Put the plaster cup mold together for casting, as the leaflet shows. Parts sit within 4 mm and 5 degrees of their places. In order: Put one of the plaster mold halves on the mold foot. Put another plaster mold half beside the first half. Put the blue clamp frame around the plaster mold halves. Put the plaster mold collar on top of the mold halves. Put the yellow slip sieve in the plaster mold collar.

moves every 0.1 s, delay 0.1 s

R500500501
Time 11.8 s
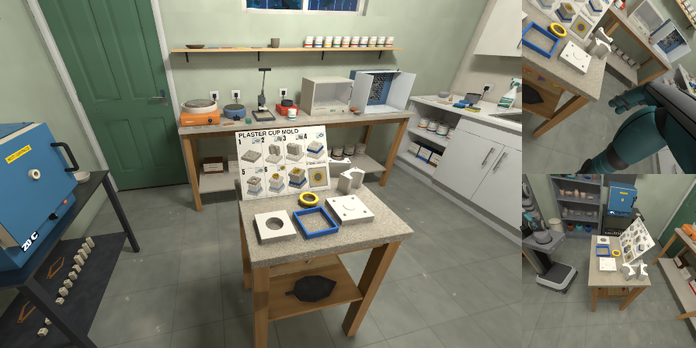C533 R614571302500600500513500599081t513490603i518589604m503589605e545553252 E508532

E492503
E471511
E441522
E407534
E378545
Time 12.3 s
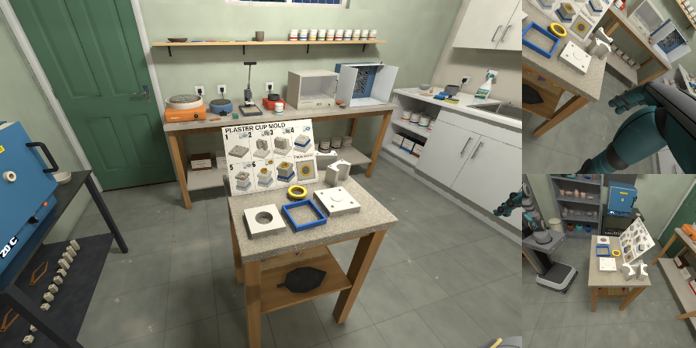C535 R607570313500600500504500600081t513490603i518589604m503589605e543553256 E502534

E356553
E344558
E343559
E352555
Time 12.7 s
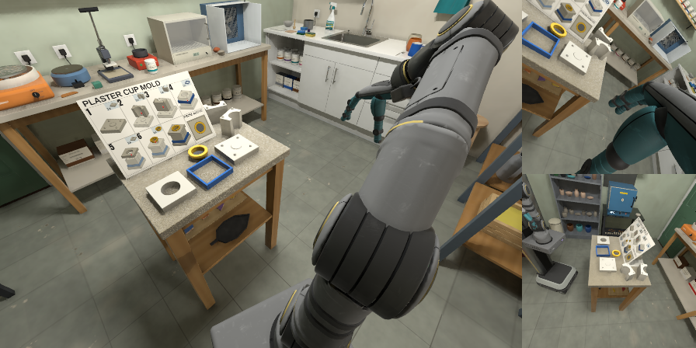C546 R546565358500600500451500587081t513490603i518589604m503589605e521548276 E471545

R500500501 E372548
E400537
E436524
hold
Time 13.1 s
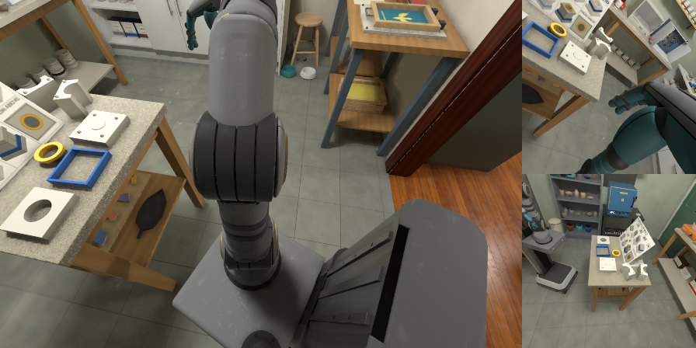C558 R468561366500600500412500547081t513490603i518589604m503589605e492544283 E438558

hold
hold
hold
hold
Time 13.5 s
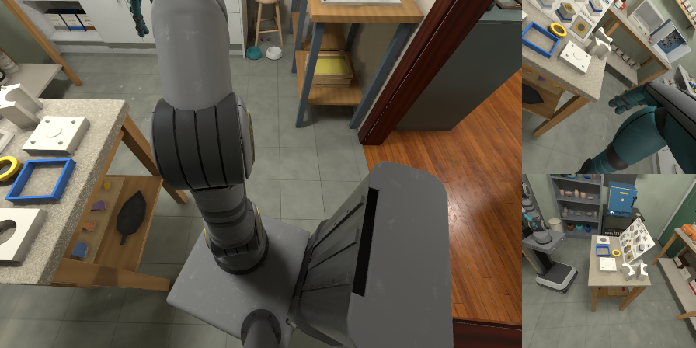C561 R453560362500600500407500536081t513490603i518589604m503589605e486543283 E431560

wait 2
E510498
E533494
E566488
E600483
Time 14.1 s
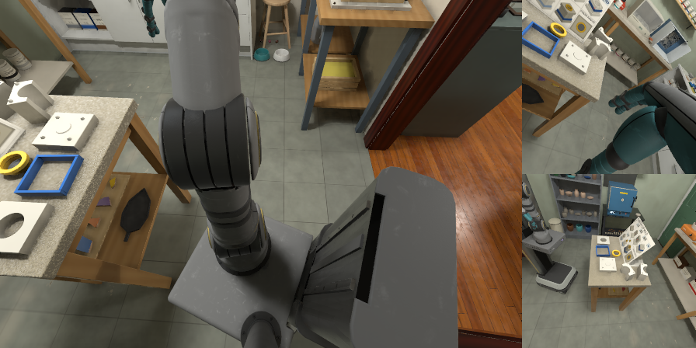C560 R462561364500600500409500542081t513490603i518589604m503589605e489543283 E435560

E627478
E644476
E648475
E639477
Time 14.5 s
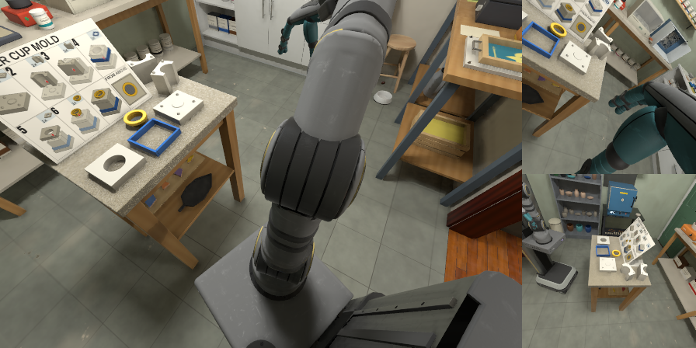C555 R532562364500600500442500582081t513490603i518589604m503589605e516545280 E465554

E618480
E586485
E550491
hold
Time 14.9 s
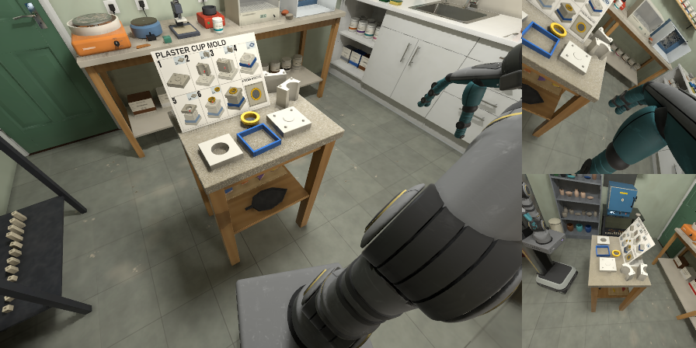C550 R590564333500600500487500599081t513490603i518589604m503589605e537546266 E493550

hold
hold
hold
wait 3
B501497502
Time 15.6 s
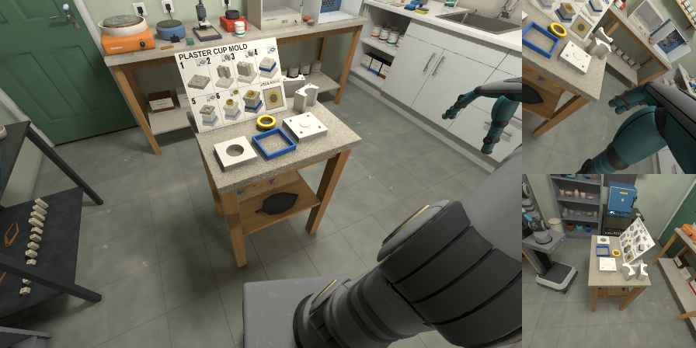C550 R595564328500600500492500600081t513490603i518589604m503589605e539547264 E495549

B501491506
B502485510
B503480513
B505475517
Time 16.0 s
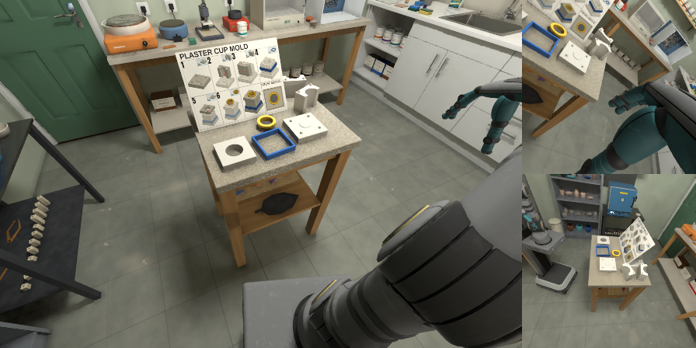C550 R595564328500600500492500600081t513490603i518589604m503589605e538547264 E495549

B506469521
B507464524
B507459527
B508455531
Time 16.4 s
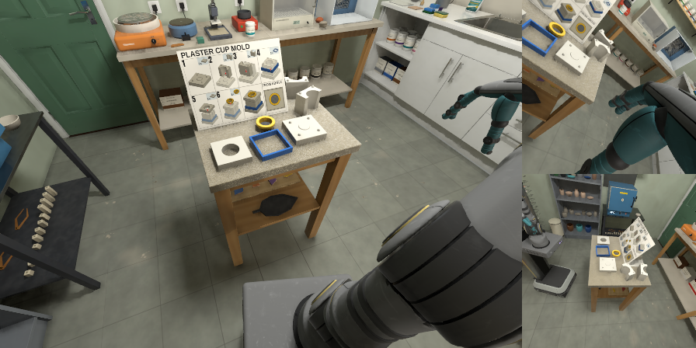C550 R595564328500600500492500600081t513490603i518589604m503589605e537547263 E495549

B510450534
B511446537
B512442539
B512438542
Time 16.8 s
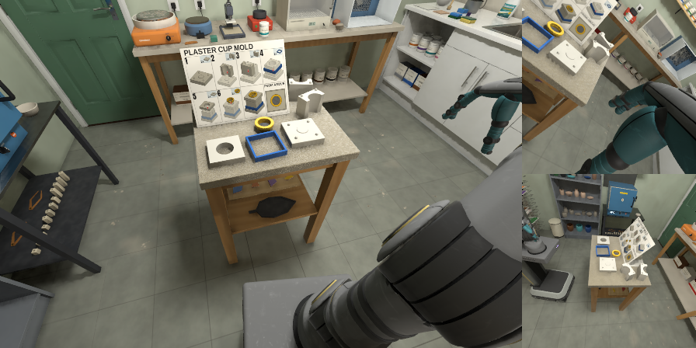C550 R595564328500600500492500600081t513490603i518589604m503589605e536547263 E495549

B513435544
B514433546
B514430547
B514428548
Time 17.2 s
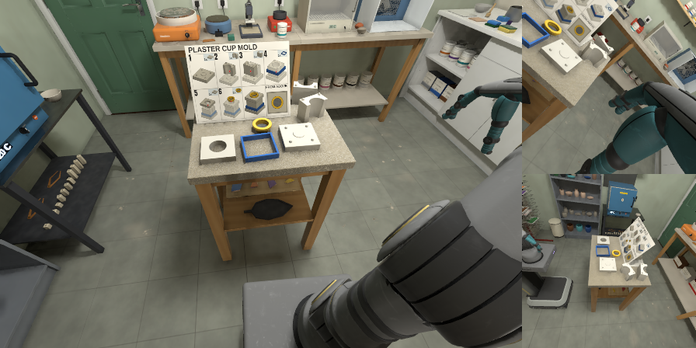C550 R595564328500600500492500600081t513490603i518589604m503589605e536547263 E495549

B515426550
B516425551
B516424551
B516424551
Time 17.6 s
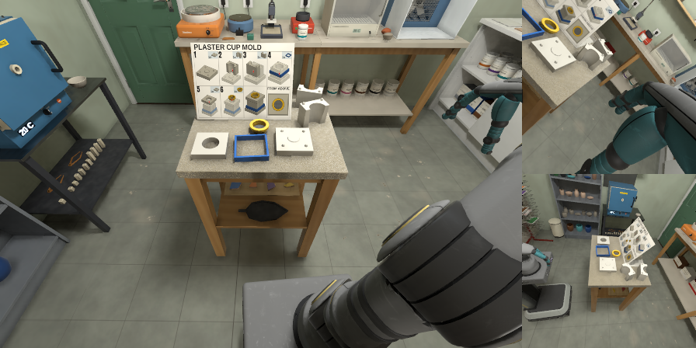C550 R595564328500600500492500600081t513490603i518589604m503589605e535547263 E495549

B516424552
B516425552
B516425551
B515426550
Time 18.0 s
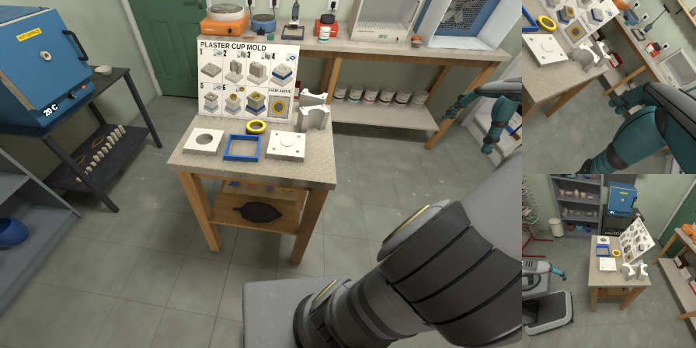C550 R595564328500600500492500600081t513490603i518589604m503589605e535547263 E495549

B515428549
B514430547
B514433545
B513435544
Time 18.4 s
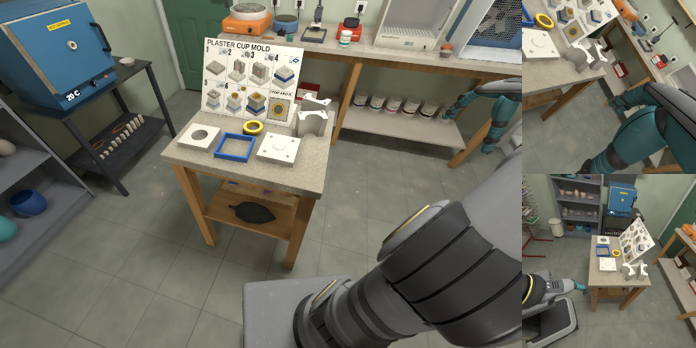C550 R595564328500600500492500600081t513490603i518589604m503589605e536547263 E495549

B513439542
B512442539
B511446536
B509450534
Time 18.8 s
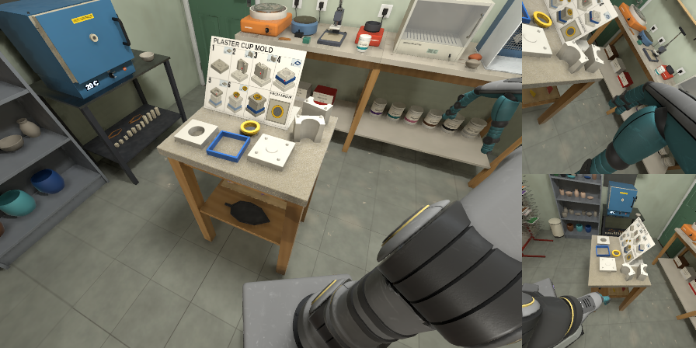C550 R595564328500600500492500600081t513490603i518589604m503589605e536547263 E495549

B508454531
B507459528
B507464524
B506469521
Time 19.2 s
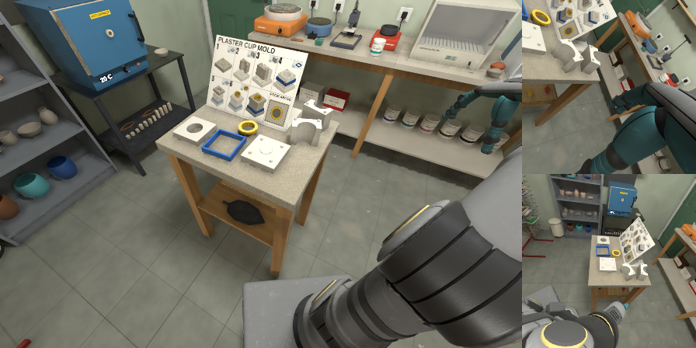C550 R595564328500600500492500600081t513490603i518589604m503589605e537547263 E495549

B505474517
B503480514
B502486510
B501491506
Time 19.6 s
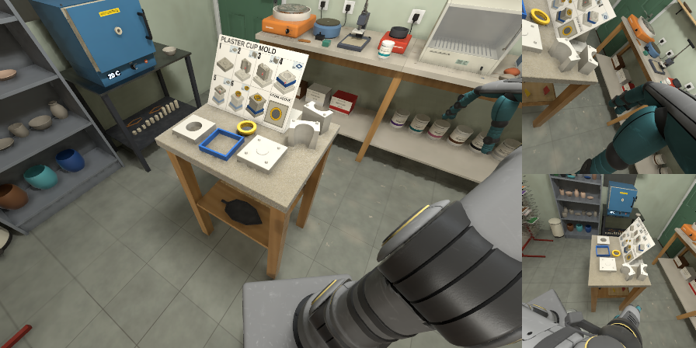C550 R595564328500600500492500600081t513490603i518589604m503589605e538547263 E495549

B501496503
B502494509
B505487521
B509477535
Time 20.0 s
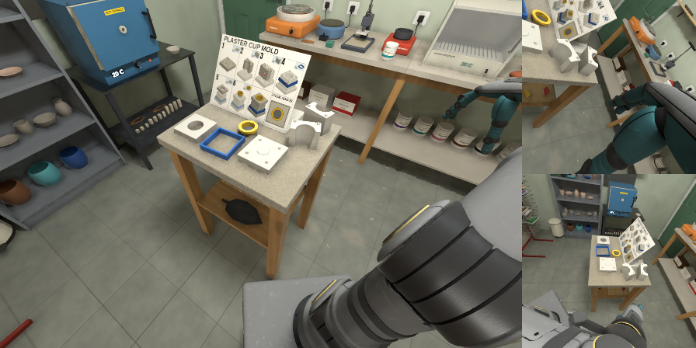C550 R596564328500600500492500600081t513490603i518589604m503589605e539547264 E495549

B513468548
B516461559
B519455568
B521452574
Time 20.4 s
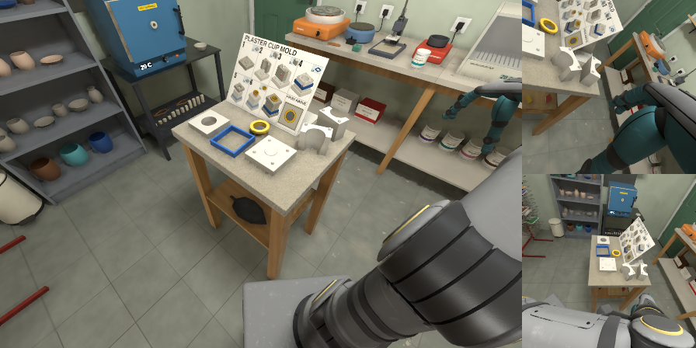C550 R595564328500600500492500600081t513490603i518589604m503589605e537547263 E495549

B521450578
B521450578
B521451574
B519455568
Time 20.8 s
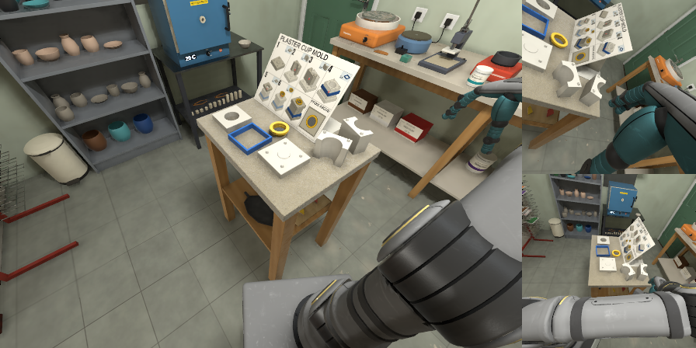C550 R595564328500600500492500600081t513490603i518589604m503589605e537547263 E495549

B516461560
B513468550
B510476537
B506485523
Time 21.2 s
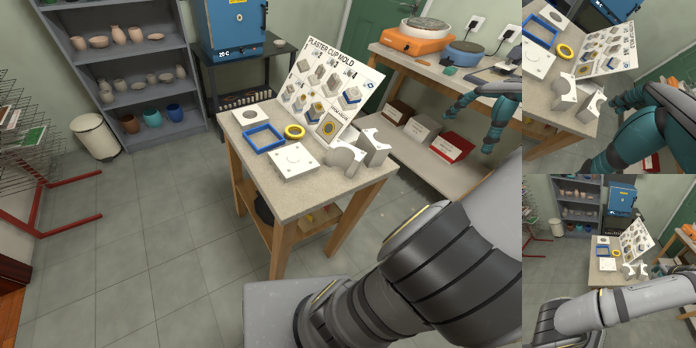C550 R595564328500600500492500600081t513490603i518589604m503589605e537547263 E495549

hold
hold
hold
hold
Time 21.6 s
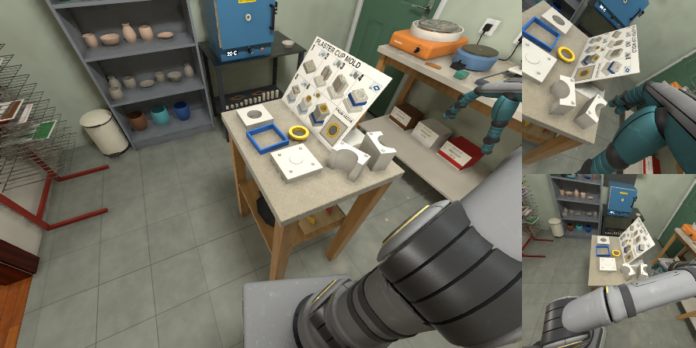C550 R595564328500600500492500600081t513490603i518589604m503589605e539547264 E495549

hold
hold
R498505506500503500500t500501500i500499500m500499500
R496513513500506500500t500506501i500494501m500493500
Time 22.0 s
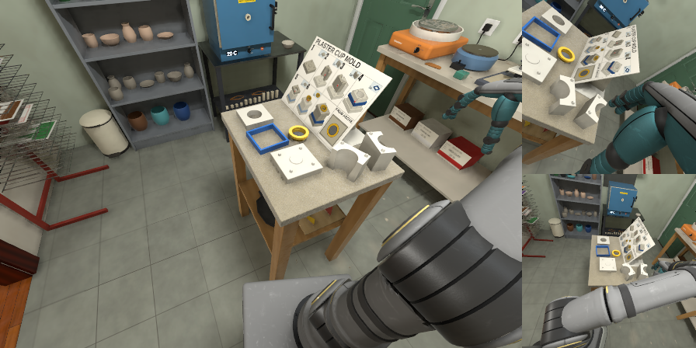C550 R595564328500600500492500600081t513490603i518589604m503589605e539547264 E495549

R493524525500511500500t500511501i500488501m500488500
R489534534500516500500t500515501i500486501m500488500
R487541542500519500500t500513500i500488500m500488500
R484545546500521500500t500504500i500498500m500499500
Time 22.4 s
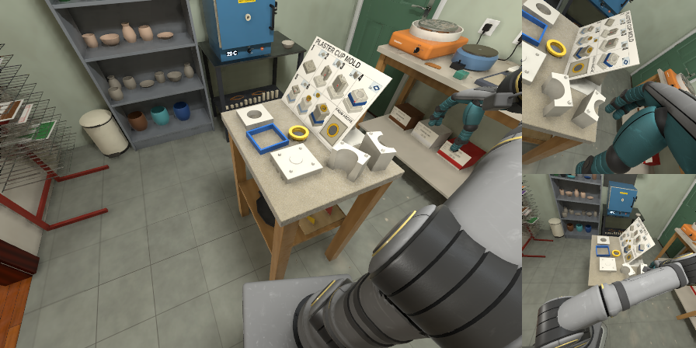C550 R593573336500600499506501600062t513502605i518576606m503578605e536547262 E495549

R484547548500522500500t501517499i500490499m500493499
R484547548500522499500t500503500i500497500m500496500
R485548548501522499500t500512499i500493500
R486549548501522499500t499496500i500502500
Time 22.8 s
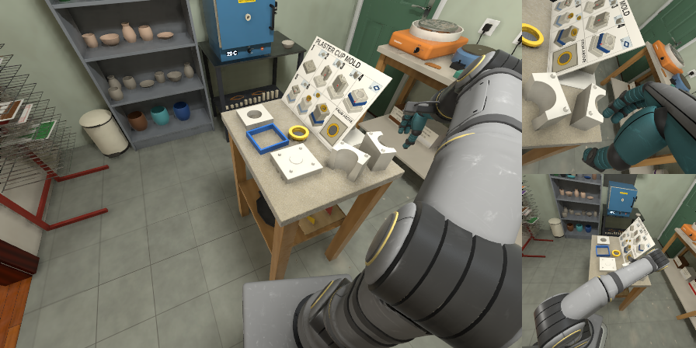C550 R588589352499600499531502595044t513513604i518568605m503571605e535547263 E495549

R485550548501522500500t500496500m500499500
R484550547501522500500
R484549547501522499500t500497500i500501500
R484546545501520499500
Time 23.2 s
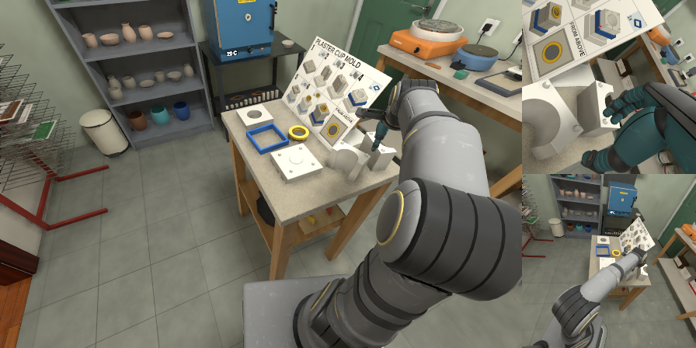C550 R583606367499600499554502584047t513510604i518570605m503570605e541547271 E495549

R487537538501516499500
R492527527501512500500
R496514515
R499506507
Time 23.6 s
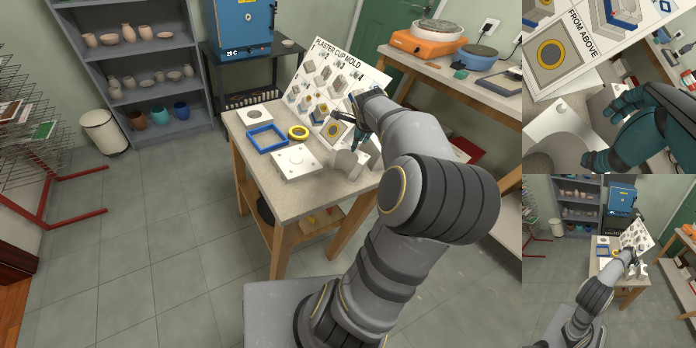C550 R579618379499600499569501572048t513509604i518570605m503570605e547551283 E495549

hold
hold
hold
R500506500t500501500
R500512500t500506500i500496500m500498500
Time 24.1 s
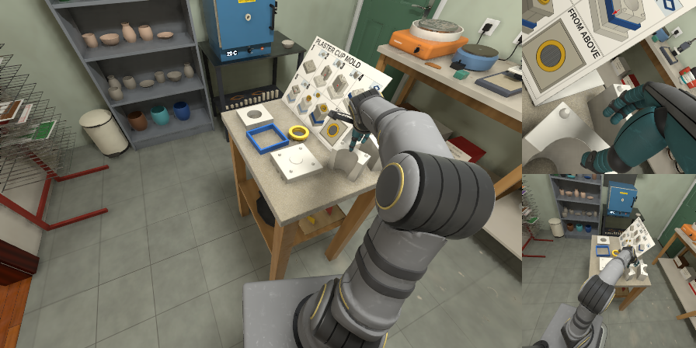C550 R578619380499600500570501572048t513509604i518570605m503570605e547552285 E495549

R500521500t500502500i500498500
R500526500500501500500t500504500i500497500
R500526500t501511498i500493499m500496499
R500521500t500502500i500498500m500499500
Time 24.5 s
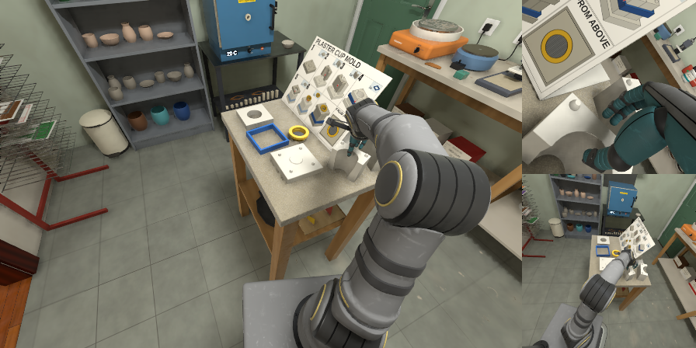C550 R578626380499600500570501571042t513513604i518567605m503568605e548552287 E495549

R500513500t500498500i500501500m500499500
hold
hold
Rt500498500
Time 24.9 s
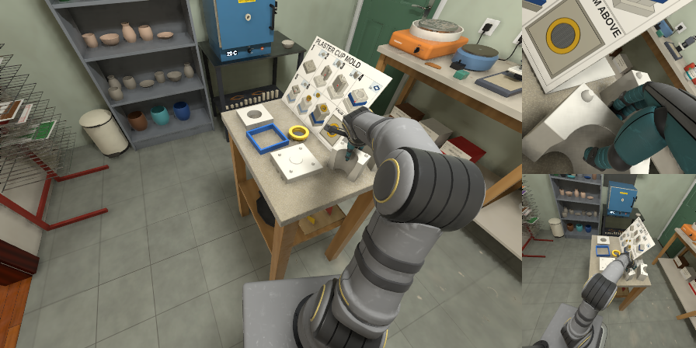C550 R578630380499600500570501571040t513513604i518566605m503567605e548553288 E495549

hold
hold
hold
R501500501
hold
R501499501
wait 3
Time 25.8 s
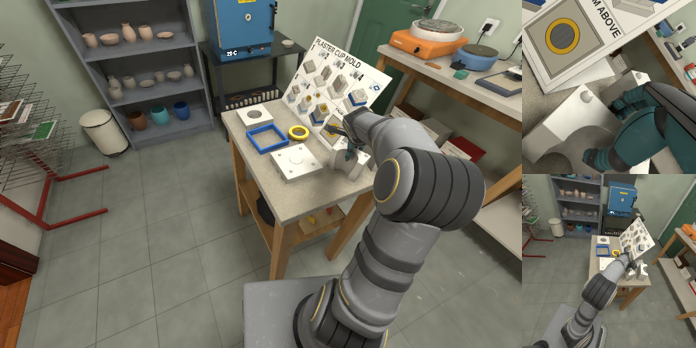C550 R578630380499600500571501571041t513513604i518567605m503567605e548553288 E495549

Rt500503500i500497500m500498500
Rt500505500i500495500m500495500
hold
Rt500504500i500495500m500496500
Rt500504500i500495500m500496500
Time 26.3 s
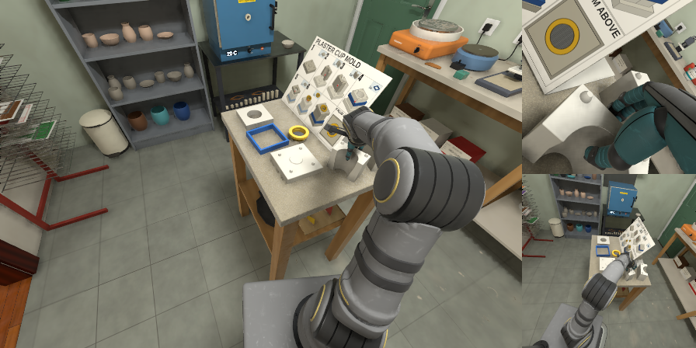C550 R578630380499600500571501571034t513516604i518563605m504563605e548553288 E495549

Ri500495500m500496500
Rt500503500i500495500m500496500
Rt500504500i500495500m500496500
Ri500495500m500496500
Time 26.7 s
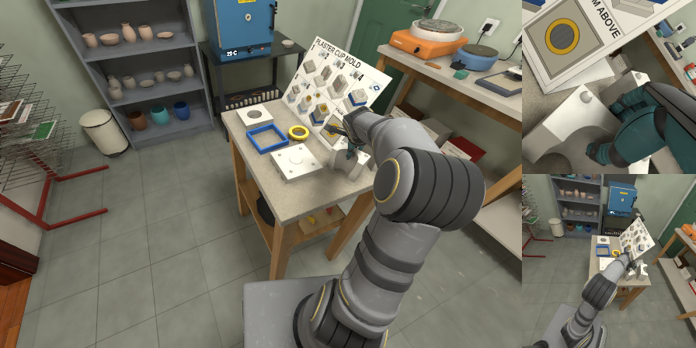C550 R578630380499600500570501571025t513520604i518557605m504558605e548553288 E495549

Rt500504500i500497500m500496500
Rt500499500i500501500m500496500
Rt500503499i500497499m500499500
Rt500510498i500492498m500498499
Rt501517495i499487496m500496498
Rt501518494i499487495m500494497
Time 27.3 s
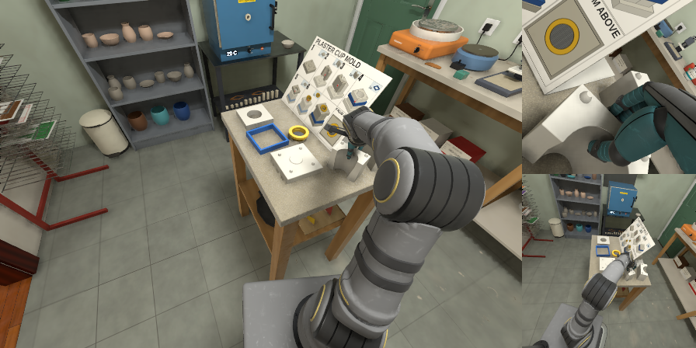C550 R578630380499600500570501571018t513523604i518554605m504555605e548553288 E495549

Rt502518494i499486495m500493497
hold
Rm500494498
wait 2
R501496500
R501490500
R501479500
R501470500
R501470500
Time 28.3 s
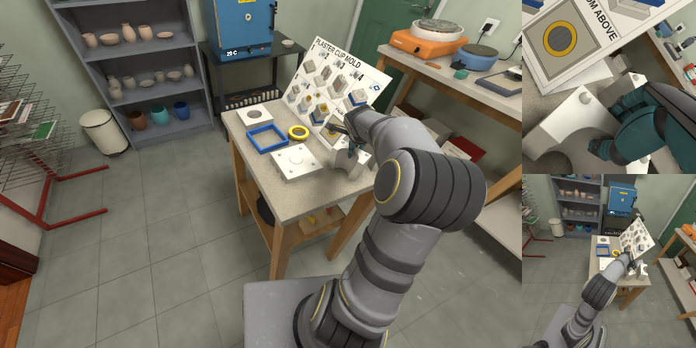C550 R579628380499600500571501571017t513524604i517553605m503554605e548553287 E495549

R501475500
R501485500
hold
R500497500
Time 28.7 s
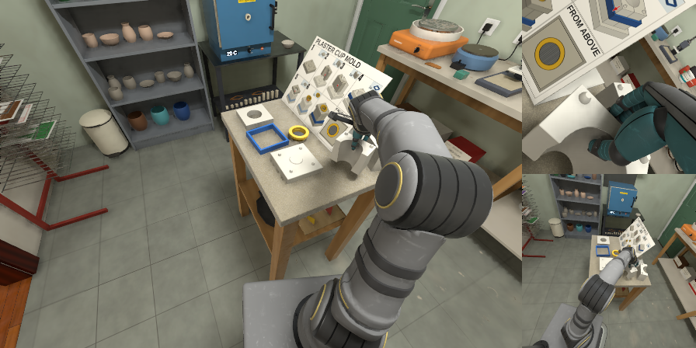C550 R579619380499600500570500571017t513524604i517553605m503554605e547552285 E495549

hold
hold
R493498502500502500500
R485498504499505500500
R469496508499509501500
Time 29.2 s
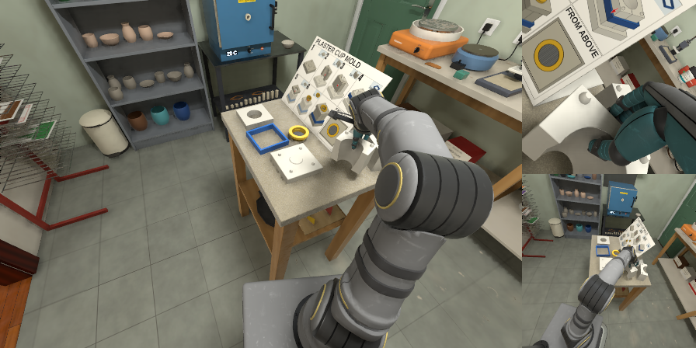C550 R578619380499600500571500571017t513524604i517553605m503554605e547552285 E495549

R456494512499513502500
R445492513499517502500e491508520
R440491513499518502500e490511524
R439492513499518502500
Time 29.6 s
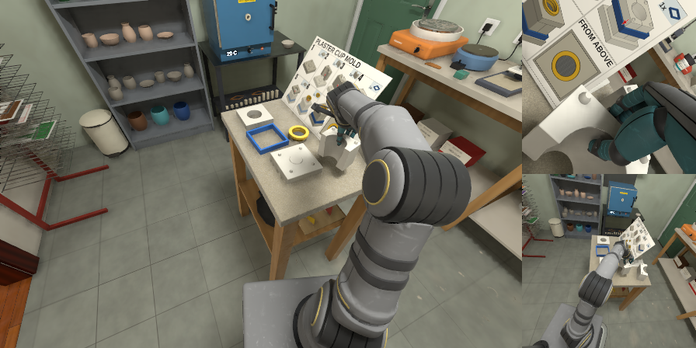C550 R565617383498600499580503560017t513523604i517553605m503554605e544553290 E495549

R443494512499517502500
R457502509499512502500
R474508505500507501500
R490509502
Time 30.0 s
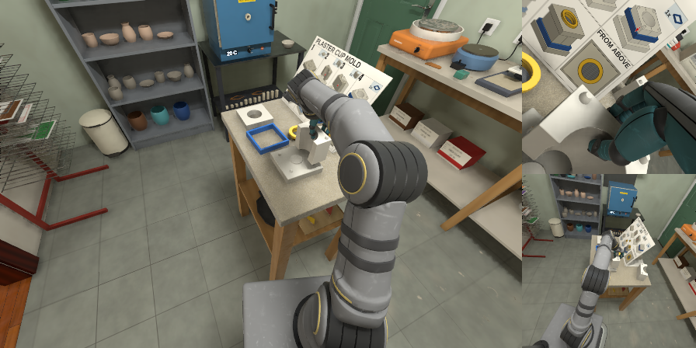C550 R546616387495600498590505543017t513523604i517553605m503554605e540558299 E495549

hold
Rt500518494i500487496
hold
hold
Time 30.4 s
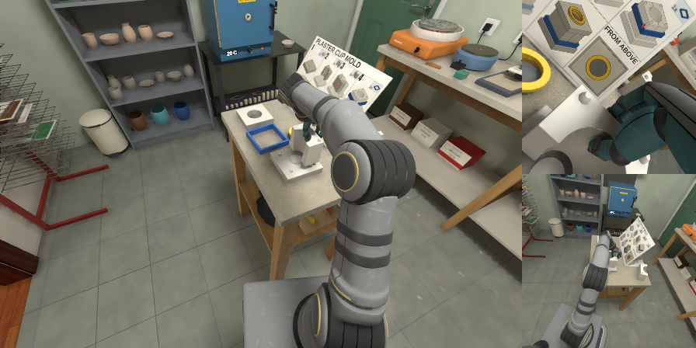C550 R543618388495600499591505541017t513523604i518553605m503554605e539559301 E495549

hold
R500503499
R500508498500501501500
R500511499
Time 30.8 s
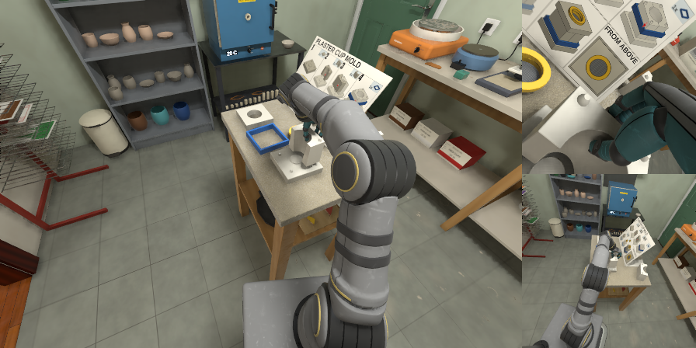C550 R543619388495600499591505541017t512523604i518553605m503554605e539559301 E495549

R500511499
R500507500t502519494
hold
hold
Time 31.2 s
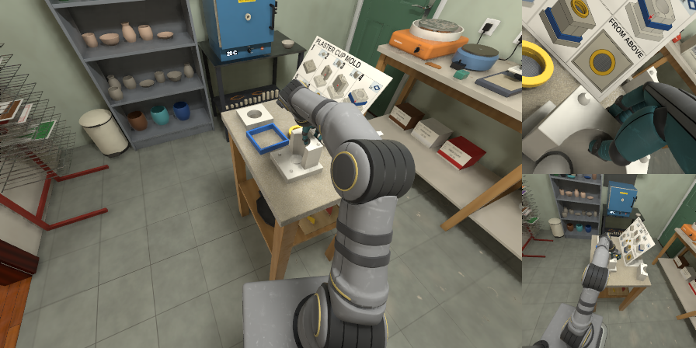C550 R543623388495600499591505540017t513523604i518553605m503554605e539559301 E495549

hold
R499502500t501509498i499494498m500497499
Rt500499500i500499500m500499500
Ri500501500m500501500
Rt500498500i500501500m500502500
Rt500498500i500502500m500502500
Rt500497500i500502500m500503500
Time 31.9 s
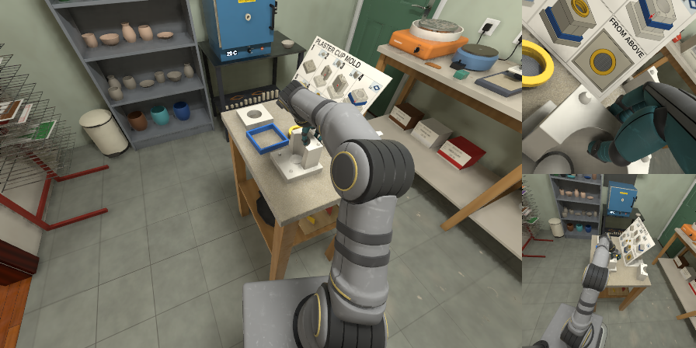C550 R542623388494600499591505540021t513522604i518555606m503556605e539559301 E495549

Rt500492500i500510499m500509500
Rt500488500i500517499m500514500
Ri500513499m500511500
Ri499506500
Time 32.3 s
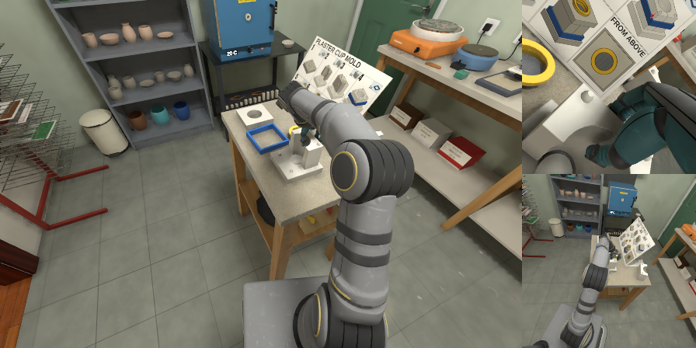C550 R542623388494600499591506540036t513515604i518564605m503564605e539559301 E495549

R501499500
hold
R501495500i500499500
R501488500
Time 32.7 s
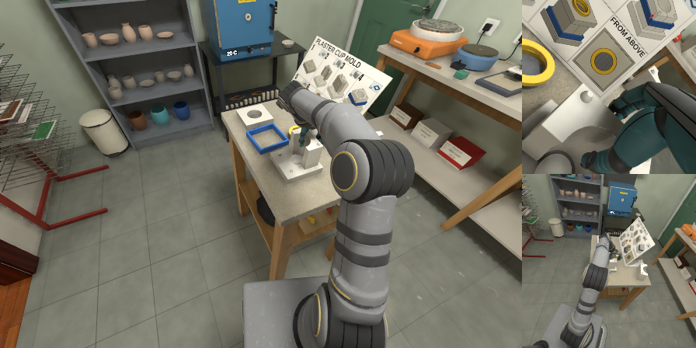C550 R542623388494600499591506540049t512509604i517570605m503570605e539559301 E495549

R501473500
R502457499
R511450499500501500500
R527453500500503499500
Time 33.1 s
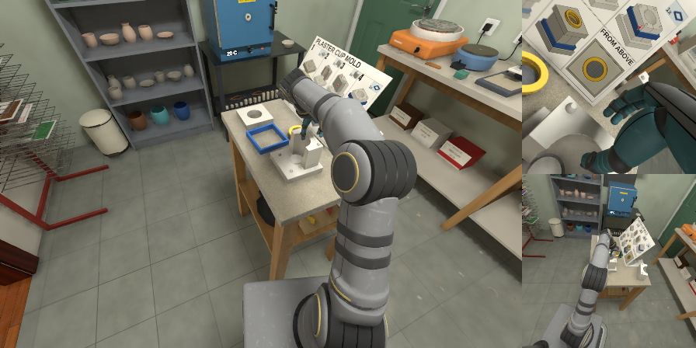C550 R543613388494600499591506540049t512509604i518570605m503570605e539559300 E495549

R544469501499505499500
R557490502500507498500
R563508502500509498500
R565517501500510498500
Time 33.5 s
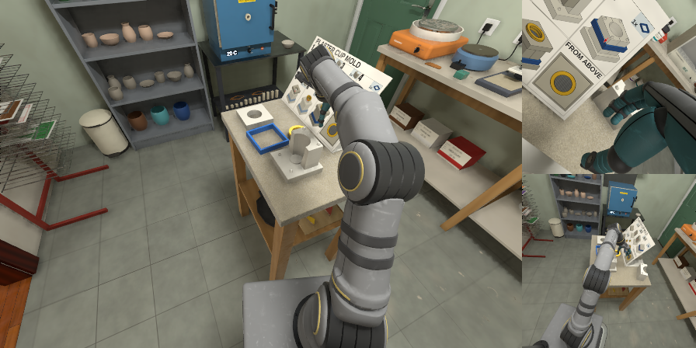C550 R557604388496600499594504535049t512509604i518570605m503570605e541558300 E495549

R565521500500510498500e521508507
R565523500500510498500
R564524501500510498500
R562523502501509498500
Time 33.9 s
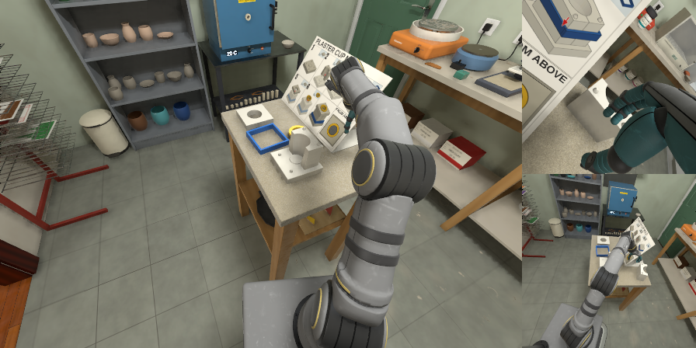C550 R580611388497600499597503523049t512509604i518570605m503570605e548561302 E495549

R554520502501508498500
R542515501501506499500
R527509501500504499500
hold
